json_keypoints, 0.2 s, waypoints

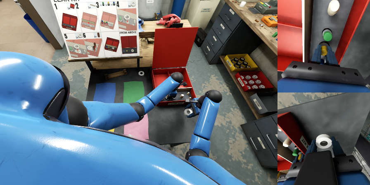R 483 -159 82, -11 18 -98, -87 -49 0, 51. L 555 4 58, 0 0 -100, -86 -50 0, 21. Base. Head 26 60. Camera 90 29 825, 45 22 -87, 44 -90 0
{"right": {"points": [495.9, -180.3, 199.4, 513.9, -141.1, 81.9, 452.5, -176.0, 82.1]}, "left": {"points": [555.0, 4.5, 178.0, 537.7, -6.3, 58.0, 572.8, 14.1, 58.0]}, "base": [0.0, 0.0, 0.000], "head": [0.451, 1.050]}

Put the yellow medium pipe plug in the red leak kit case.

{"right": {"points": [495.9, -180.3, 199.5, 509.2, -143.8, 82.1, 457.3, -173.3, 82.2]}, "left": {"points": [555.9, 4.9, 177.6, 532.7, -9.4, 57.6, 580.0, 18.0, 57.7]}, "base": [-0.1, 0.0, 0.000], "head": [0.449, 1.050]}
